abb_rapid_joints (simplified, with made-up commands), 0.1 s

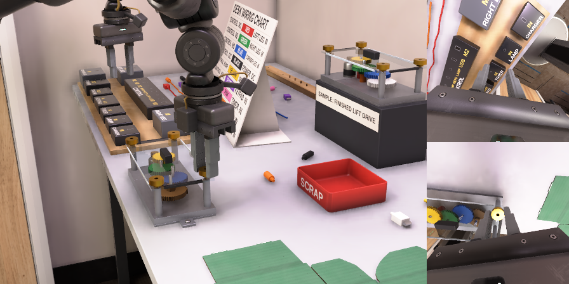R joints -60 138 49 111 -63 14 134, 494 -335 891, 0 1 -100, 36 -93 -1, 25. L joints 120 29 -111 125 -70 18 -66, 434 192 954, 0 0 -100, -94 -33 0, 35. Torso joints 651. Base. Camera 251 -1207 1272, 27 90 -35, 95 -30 -3
T_ROB_R: MoveAbsJ [-60.2,138.3,49.1,111.0,-63.2,13.6,133.6], v10, fine, tool0;
T_ROB_R: g_MoveTo 25.3;
T_ROB_L: MoveAbsJ [120.0,28.8,-110.6,125.4,-70.3,18.1,-65.9], v10, fine, tool0;
T_ROB_L: g_MoveTo 35.0;
Set_torso [651.3];
Set_base [0.0,0.0,0.0];

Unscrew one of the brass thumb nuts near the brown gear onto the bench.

T_ROB_R: MoveAbsJ [-59.2,139.0,47.0,110.9,-61.6,14.3,111.7], v100, fine, tool0;
T_ROB_R: g_MoveTo 21.8;
T_ROB_L: MoveAbsJ [119.8,28.8,-110.6,125.4,-70.3,17.9,-65.8], v10, fine, tool0;
Set_torso [652.8];
Set_base [-0.1,0.0,0.0];
